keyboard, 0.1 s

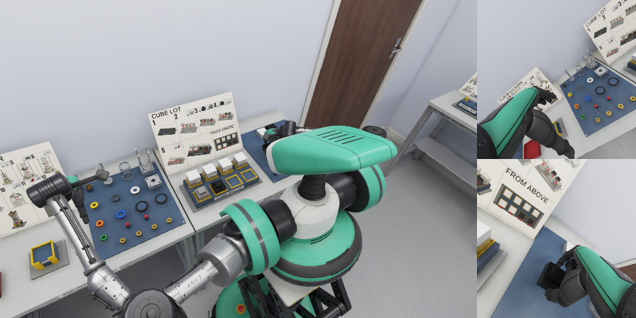R 210 948 994, 0 100 1, -40 -1 92, 28, tips 15 17 125, 15 76 125, 7 44 64, -10 41 58, -21 40 52. L -408 684 449, 0 100 -1, 50 -1 -86, 96, tips 15 12 123, 21 -106 124, 4 -106 125, -13 -107 122, -28 -104 102. Base. Camera 1017, 4 72 69, 100 -6 0

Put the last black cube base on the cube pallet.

R> a8 r5 s21 q1 x15 middle 0 1 -1 little 0 1 -1
